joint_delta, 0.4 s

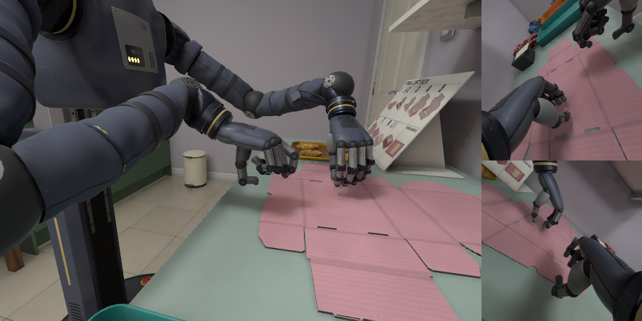R joints 36 35 -74 134 -9 -95 75, 433 -79 847, 31 0 -95, 95 2 31, 27, tips 16 18 107, 16 76 107, 6 44 74, -10 40 66, -22 40 60. L joints 52 21 -51 81 74 -71 -37, 567 25 835, 0 -3 -100, -20 98 -3, 21, tips 15 -29 124, 21 -65 126, 4 -65 125, -12 -65 122, -28 -68 109. Torso joints 655. Base. Camera 475 -507 1011, -22 94 -27, 97 23 1

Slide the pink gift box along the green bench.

R500500508490522506498499t500500500i499500500m500500500r500500500l500500500 L498499497498495504500500m500500500r500501500l500500500
